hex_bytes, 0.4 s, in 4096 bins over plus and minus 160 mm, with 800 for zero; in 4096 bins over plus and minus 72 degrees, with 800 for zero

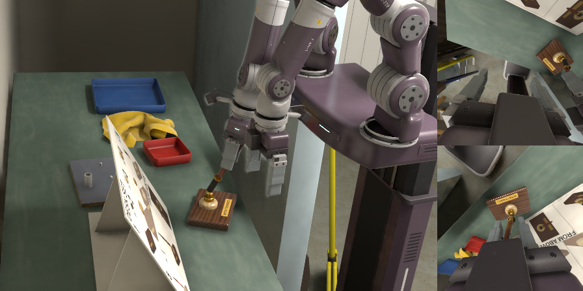R 95 838 1524, -17 98 1, -30 -4 -95, 36. L 159 780 1351, 0 100 0, -37 0 93, 94. Base. Camera 1847, 4 46 88, 100 -8 0

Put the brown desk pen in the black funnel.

87A7DF5AD8008008009F0804800801800800800000800800800
